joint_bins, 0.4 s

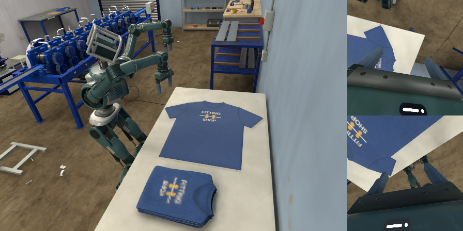R joints 133 13 -114 81 -47 87 -100, 453 -34 1128, 0 0 -100, -38 -93 0, 96. L joints 2 133 14 94 134 -99 12, 351 405 1204, 0 0 -100, 0 100 0, 110. Torso joints 361. Base. Camera 903 -1233 1817, -26 77 -58, 96 27 -7

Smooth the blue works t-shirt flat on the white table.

118 152 107 141 114 110 159 201 128 128 128 128 128 128 128 255 128 128 128 128
